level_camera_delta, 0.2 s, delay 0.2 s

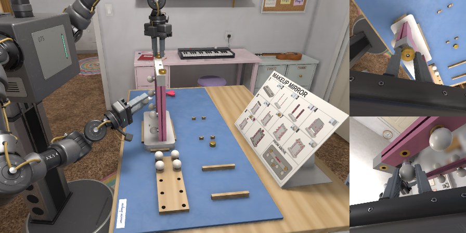R -112 366 795, 74 -29 60, -6 87 50, 28. L -68 251 1015, 0 100 -1, 83 0 -56, 25. Base. Camera 1386, 0 48 88, 100 0 0

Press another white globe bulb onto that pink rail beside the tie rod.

R514501501500500500472 L500501500500500500475 B500500500
